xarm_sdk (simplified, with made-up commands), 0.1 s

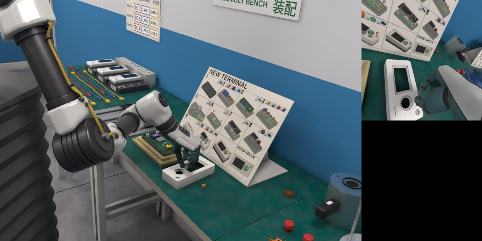R 312 -480 61, 1 0 -100, 28 -96 0, 0, tips 15 37 124, 16 59 125, 7 43 68, -10 41 61, -21 40 55. Base. Camera -598 -696 625, 88 23 -41, 28 -96 5
arm.set_servo_cartesian([311.8, -480.5, 61.0, 179.8, -0.2, 16.5])
arm.set_gripper_position(0)
arm.move_thumb(15.2, 36.5, 124.3)
arm.move_index(16.1, 58.7, 125.4)
arm.move_middle(6.6, 43.5, 68.3)
arm.move_ring(-9.6, 40.8, 61.0)
arm.move_little(-21.5, 40.0, 55.2)
base.move(0.0, 0.0, 0.0)

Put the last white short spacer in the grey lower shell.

arm.set_servo_cartesian([360.3, -438.8, 68.7, 180.2, 0.0, 1.8])
arm.move_thumb(16.0, 42.2, 122.7)
arm.move_index(16.4, 53.7, 123.5)
arm.move_middle(6.6, 44.5, 67.5)
arm.move_ring(-10.5, 41.7, 60.1)
arm.move_little(-21.4, 40.4, 54.7)
base.move(-0.1, 0.0, 0.0)
